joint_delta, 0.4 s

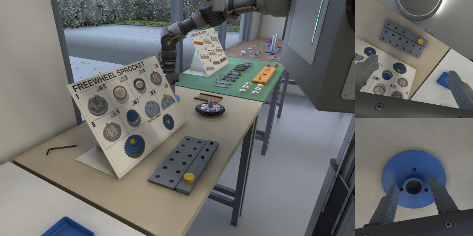R joints 82 45 -122 53 -56 17 59, 561 -544 909, 0 0 -100, 72 -69 0, 50. L joints 138 6 -87 120 -69 45 -146, 317 16 1345, 0 0 -100, 0 100 0, 110. Torso joints 878. Base. Camera 296 588 1358, 17 -87 -45, -98 -19 0

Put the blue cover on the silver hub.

R486493501485510502498500 B500500500
